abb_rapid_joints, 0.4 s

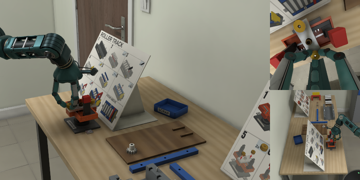R joints 78 15 85 41 -97 98, 232 -362 93, 0 0 -100, -98 -19 0, 20, tips 0 -17 152, 17 10 152, -15 9 152. Torso joints 840. Base. Camera -605 -1254 646, 75 54 -38, 59 -81 1
MoveAbsJ [77.7,14.7,85.3,40.5,-96.8,97.6], vmax, fine, tool0;
g_MoveTo 19.5;
Set_thumb [0.0,-17.4,152.2];
Set_index [16.5,9.5,152.1];
Set_middle [-15.4,8.9,151.8];
Set_torso [839.7];
Set_base [0.0,0.0,0.0];

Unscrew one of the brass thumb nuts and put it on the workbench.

MoveAbsJ [77.2,11.9,89.4,38.4,-89.7,107.9], vmax, fine, tool0;
g_MoveTo 24.0;
Set_thumb [0.0,-20.5,152.2];
Set_index [17.8,10.7,152.3];
Set_middle [-17.4,10.4,152.2];
Set_base [0.2,0.0,0.0];
